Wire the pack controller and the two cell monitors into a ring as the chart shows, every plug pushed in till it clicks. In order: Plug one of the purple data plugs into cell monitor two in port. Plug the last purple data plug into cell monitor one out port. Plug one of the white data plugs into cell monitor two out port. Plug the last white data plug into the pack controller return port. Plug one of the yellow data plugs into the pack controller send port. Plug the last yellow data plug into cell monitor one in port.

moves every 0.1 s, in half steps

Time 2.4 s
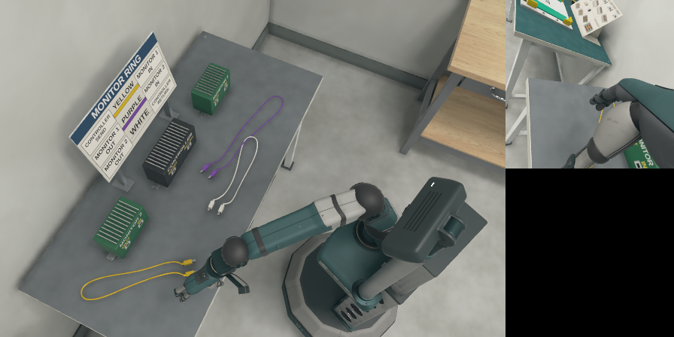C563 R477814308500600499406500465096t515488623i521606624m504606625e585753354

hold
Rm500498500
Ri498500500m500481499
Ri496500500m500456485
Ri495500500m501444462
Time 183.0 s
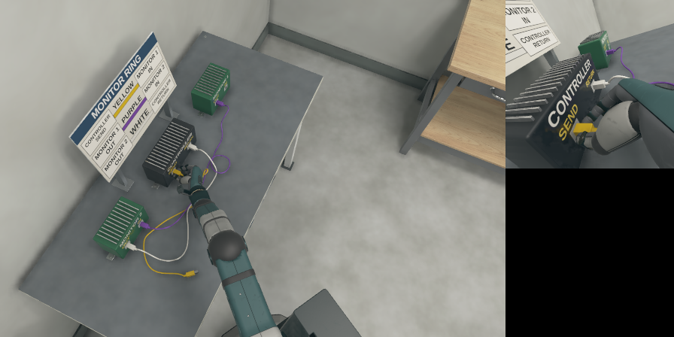C563 R445852421422549538546506588003t513534624i516560626m507545563e497760322

Rt500497500i500503500
Rt500495500i500505500
Rt501491500i500508499m500499505
Rt502494500i499506499m500499504
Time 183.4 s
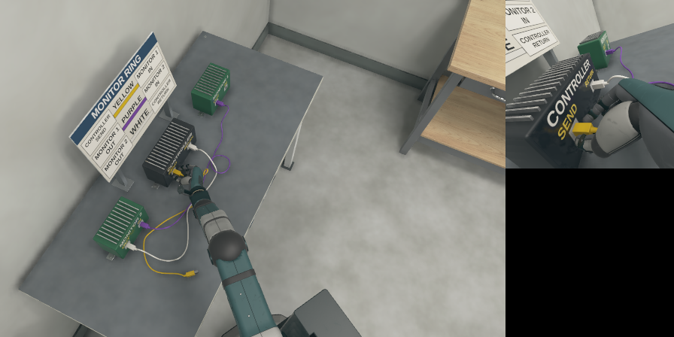C563 R446852421422549538546506588011t513529624i516566626m507545563e497760322

Ri499503499m500498508
Ri499500500m499499507
Rm499500506
R500498500m500500502
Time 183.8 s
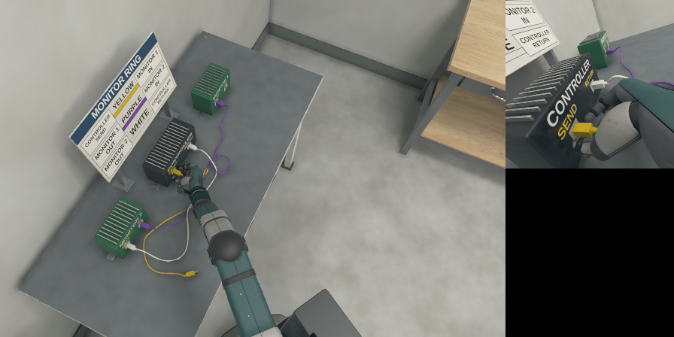C563 R446852421422549538546506588015t514526624i515569625m506543572e497760322

R506488498i500499500m500501502
R515474493500502500500
R526466488497502500500
R532464483496504498500
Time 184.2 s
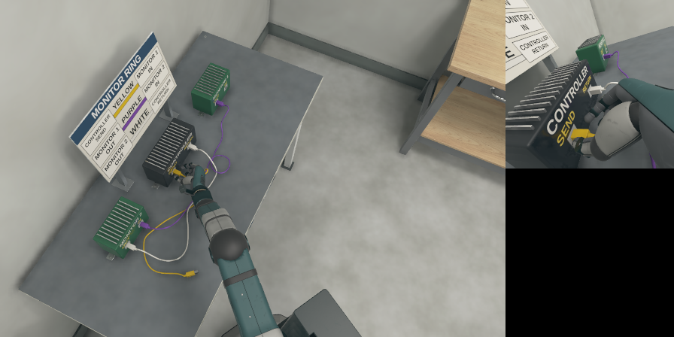C563 R448848420422549538547506588016t514526624i515569625m506544574e498754322

R541462478492504496500
R550464477489506496500
R547468479489506496500
R535476483490504497500
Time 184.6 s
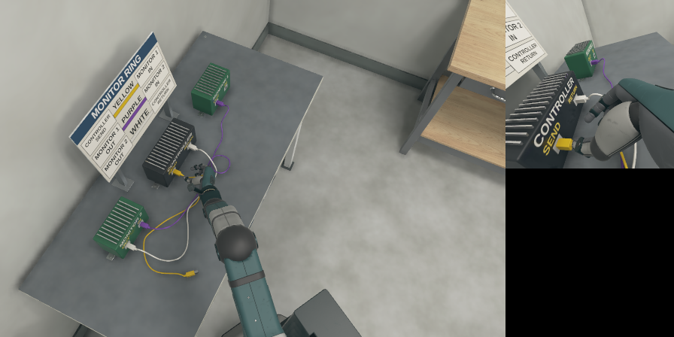C563 R459840415425554538551511585016t514526624i515569625m506544574e502740319

R518488491
R506496498
hold
R500500500500500500500
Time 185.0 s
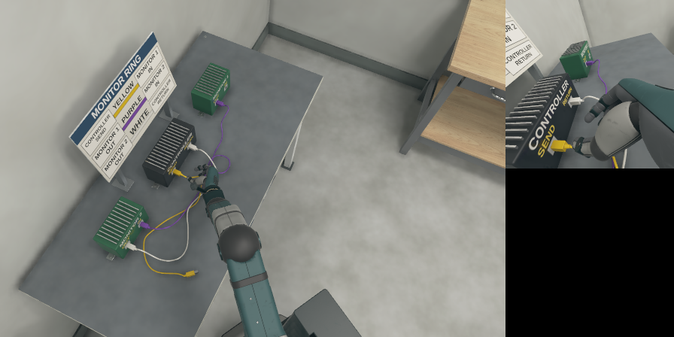C563 R461838414426556538552512584016t514526624i515569625m506544574e504738319

R499500496498500501500
R500498480485506507500
R500498460470512510500
R501496439455518514500
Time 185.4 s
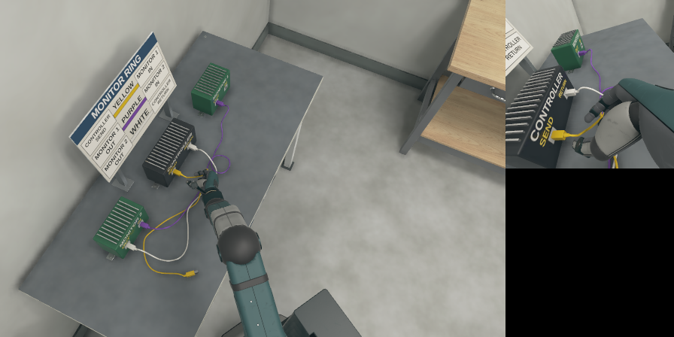C563 R461838409425556535555524580016t514526624i515569625m506544574e504734317

R500496424447524516500
R497496414441530515500
R495496408436536511500
R496496405434540505500
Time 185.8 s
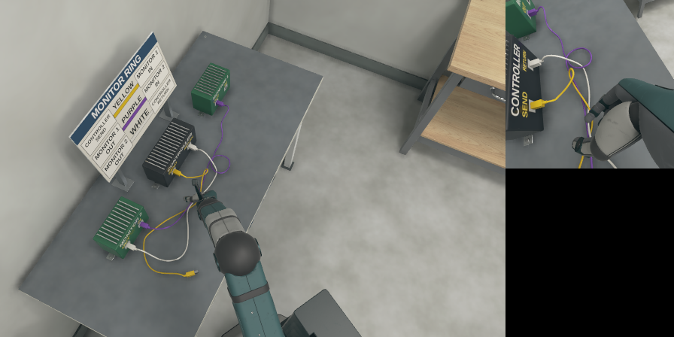C563 R462837388426562526567562541016t515526624i515569625m506544574e503722309

R496496402436542499500
R495496401438544492500
R492496400441544485500
R490496402443544478500
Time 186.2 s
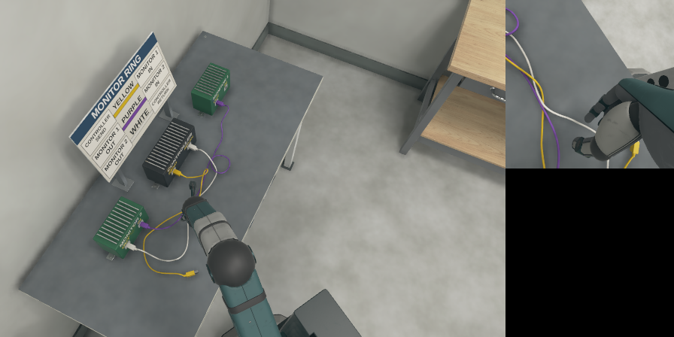C563 R461837366439577518576564487016t515526624i515569625m506544574e500716303

R492498403448544472500
R490508404453542465500
R490518407457540460500
R490526414462534456500
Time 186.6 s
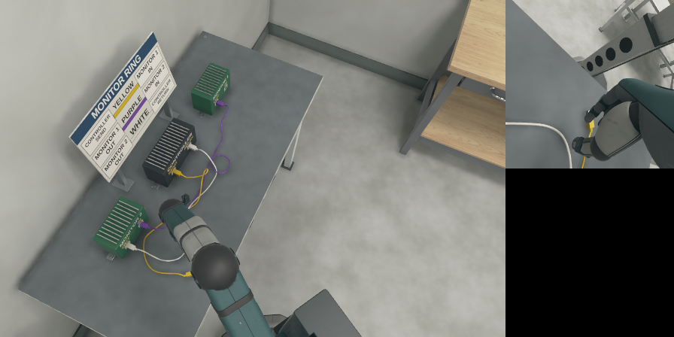C563 R460839348461592507578537449016t515526624i515569625m506544574e492719301

R492532423469528456500
R494530436477522460500
R495522451484514469500
R499512473492506483500
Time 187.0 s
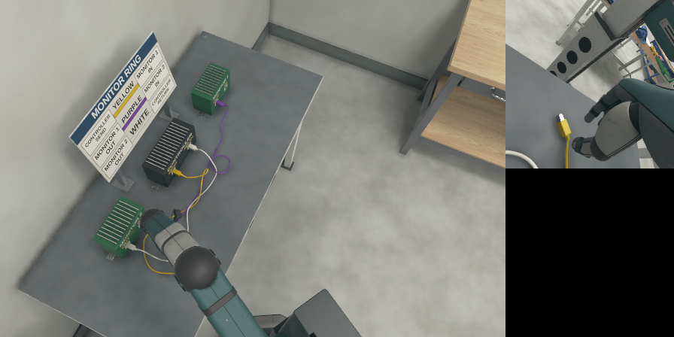C563 R460845332491599494574502432016t515526624i515569625m506544574e482730302

hold
R503500500499500498500
R501500502
R500502503500500500500
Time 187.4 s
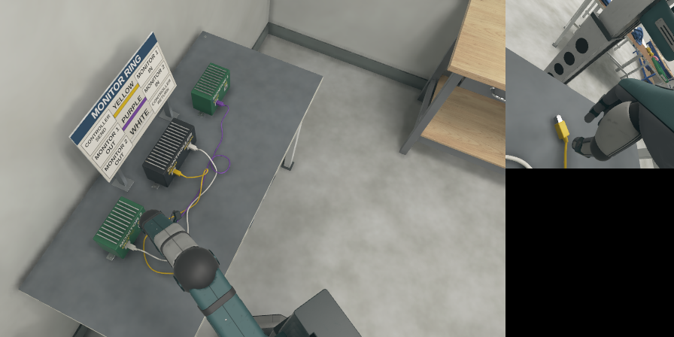C563 R460846332493600493573501432016t515526624i515569625m506544574e481731303

R501504502
R506524498
R509544496
R509552496500502500500
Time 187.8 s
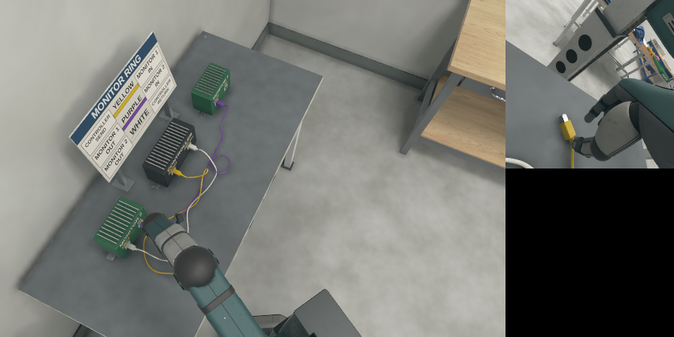C563 R461852331492599493573501432016t515526624i515569625m506544574e480734304

R509548498
R507538500
R504530499
R502518499
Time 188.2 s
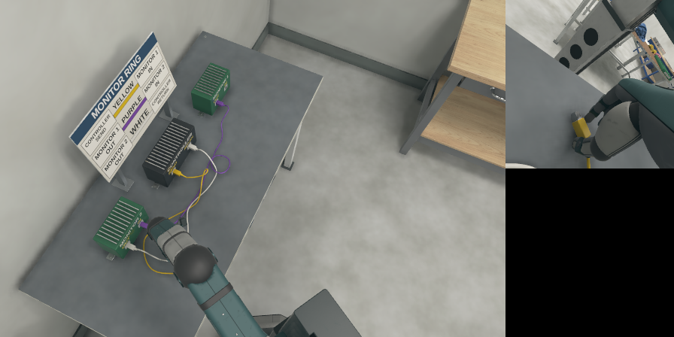C563 R463860331492599493572501431016t515526624i515569625m506544574e479740306

hold
hold
Rt501504500i500495500
hold
Ri500495500
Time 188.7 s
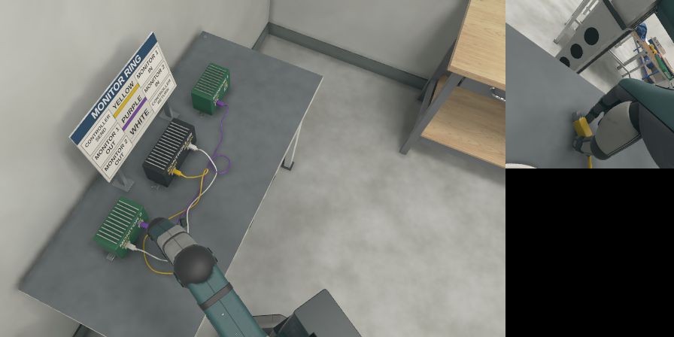C563 R463860331492599493572501431012t515528624i515566626m506544574e479740306

Rt500503500i500495500
Rt500503500i500495500
Rt500503500i501495500
Rt500503500i501494500
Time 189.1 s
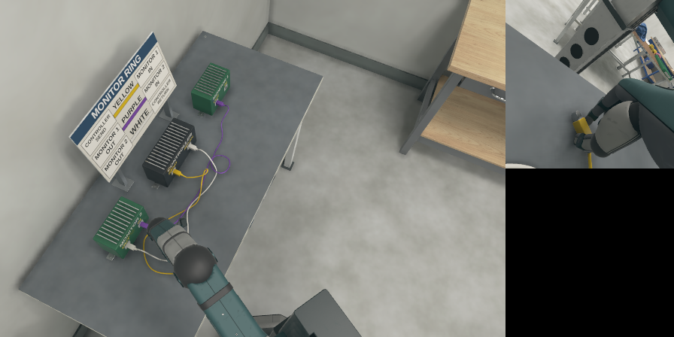C563 R463860331492599493572501431007t515531624i515562626m506544574e479740306

Rt500503499i501494498
Rt501513496i502485494m500500498
Rt502523491i504477489m500500497
Rt503526489i504477489
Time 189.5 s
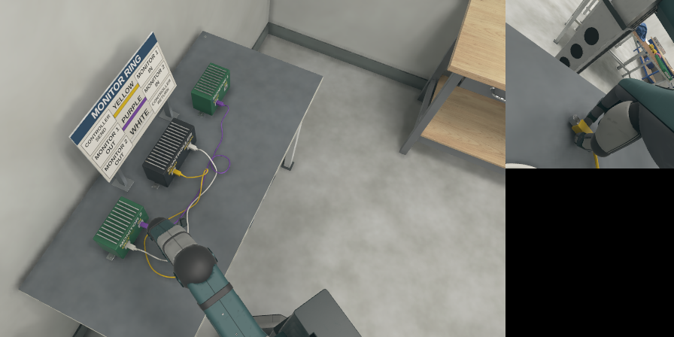C563 R462860331492599493572501431003t515532624i516557624m506544573e479740306

Ri504478490m500500497
Rt505524491m500500497
Rt506521492m500500497
Rm500500497
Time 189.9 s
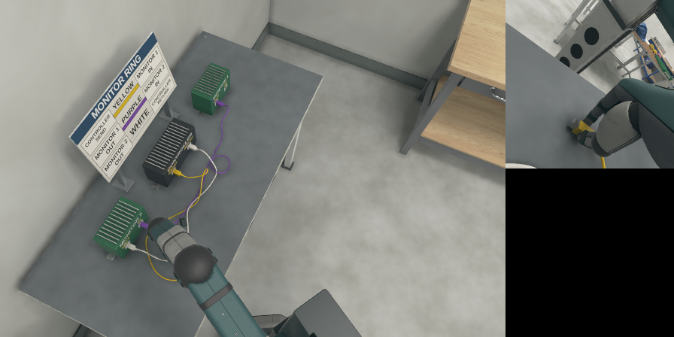C563 R462860331492599493572501431000t513536623i516555624m506544569e479740306

hold
Rm500500497
hold
hold
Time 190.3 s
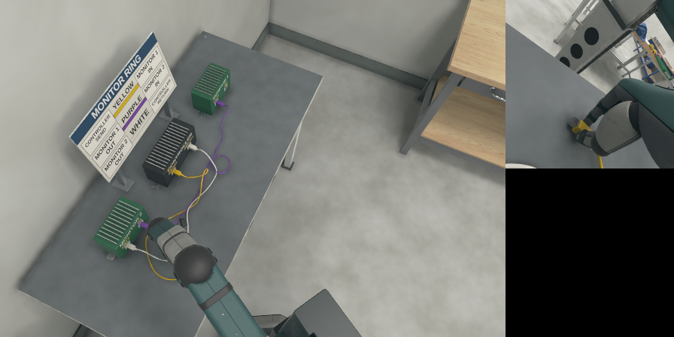C563 R463860331492599493572501431000t515536623i516555624m506544566e479740306

Rt505522491m500500497
hold
hold
hold
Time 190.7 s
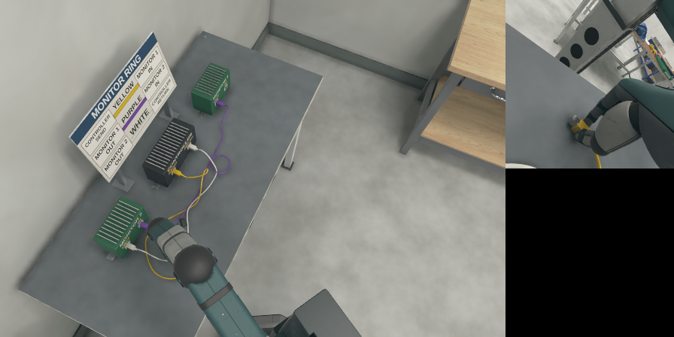C563 R462860331492599493572501431000t517536623i516555624m506544563e479740306

hold
hold
hold
Rt500522491m500501500
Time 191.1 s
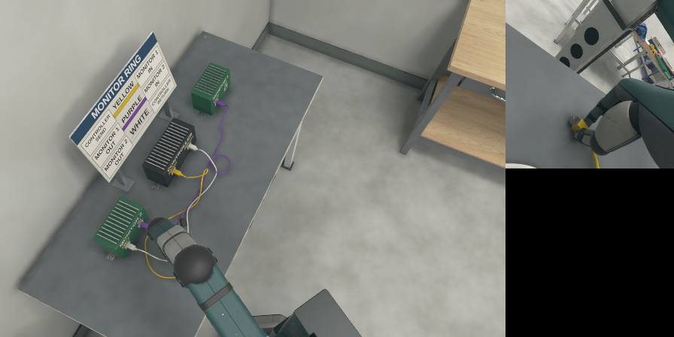C563 R462860331492599493572501431000t519536623i516555624m506544563e479740306

hold
hold
hold
hold
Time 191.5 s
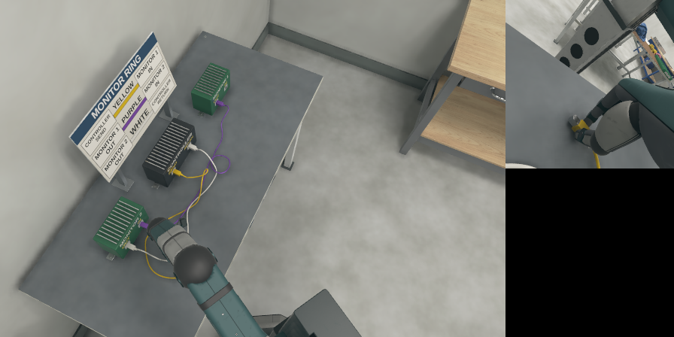C563 R462860331492599493572501431000t517536623i516556624m506545563e479740306

hold
hold
hold
R502482499503502500500
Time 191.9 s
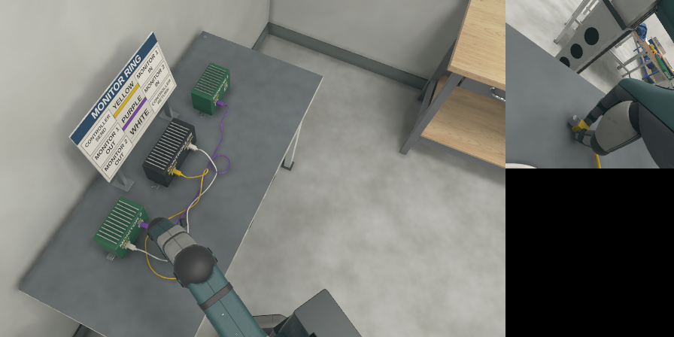C563 R462860331492599493572501431000t517536623i516556624m506545563e479740306

R504464499504502502500
R515456506504504505500
R527456512505506506500
R534460515505506506500
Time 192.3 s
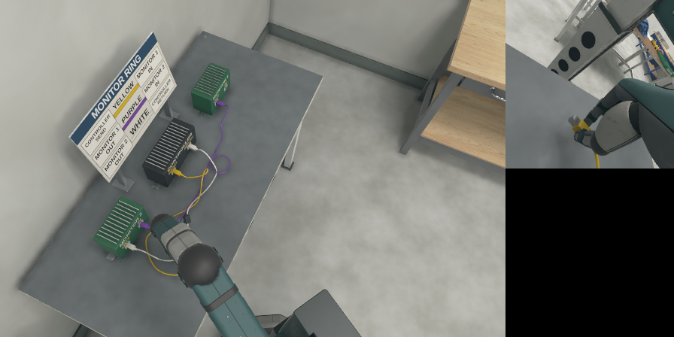C563 R465853332490599497571505430000t517535623i516556625m506545563e484731305

R533468513504506505500
R519482508502504503500
hold
hold
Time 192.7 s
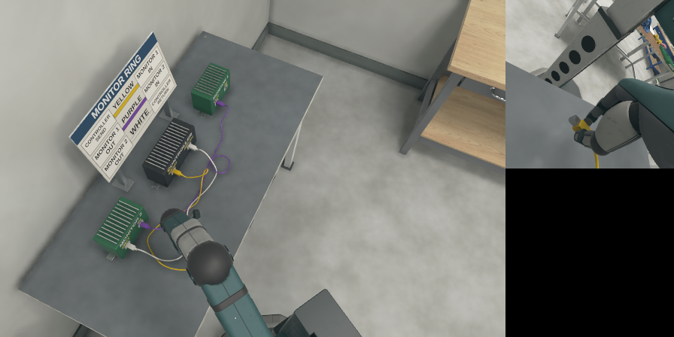C563 R470847335486599500568510427001t517535623i516557625m506545563e488726304

hold
hold
hold
B499500503
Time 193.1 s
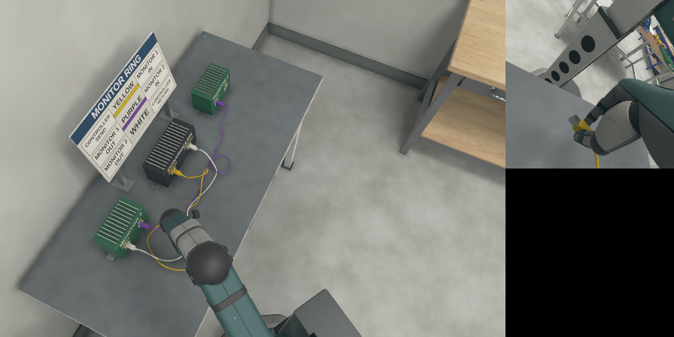C563 R470847335486599500568509427001t517535624i516557625m506545563e488726304

B494500512
B487500524
B481499537
R500500500 B476499548
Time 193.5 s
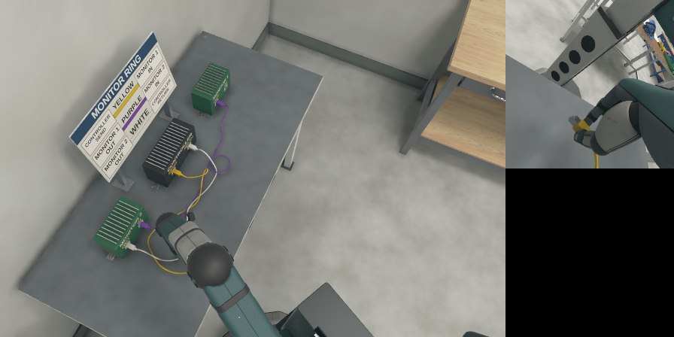C563 R468847333486599499573509432001t517535624i516557625m506545563e489726304

B471499556
R499500498 B467498565
B464498572
B462497574
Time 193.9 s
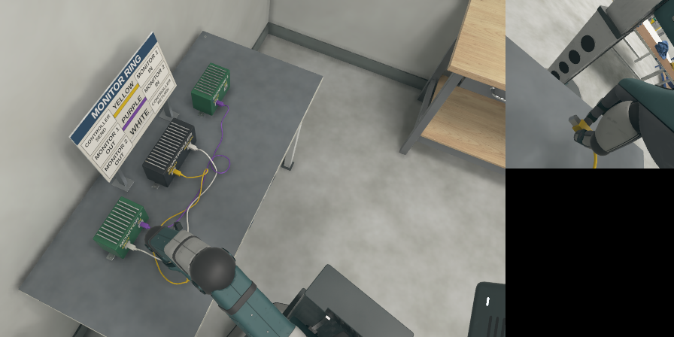C563 R465847325487599496586509450001t517535624i516557625m506545563e490726301

B461497575
B462497574
B463497571
Rt500523490 B466498566
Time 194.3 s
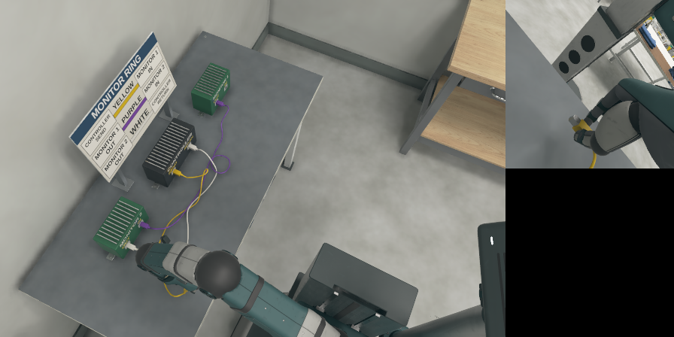C563 R463847317488599493595509470001t517535624i516557625m506545563e493726299

B470498558
B474498550
B479499540
B486499527
